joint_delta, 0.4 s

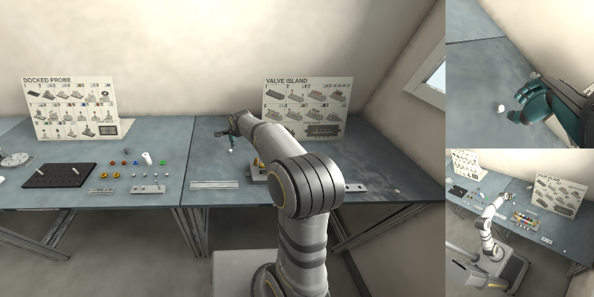R joints -19 16 -8 96 -10 32 20, 563 98 64, 0 0 -100, 100 -1 0, 26, tips 12 20 105, 18 59 105, 3 59 106. Torso joints 424. Base. Camera 22 157 550, 72 -2 -70, -3 -100 0

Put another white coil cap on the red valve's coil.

R492513499493493493513501t500500500i500500500m500500500 B500500500
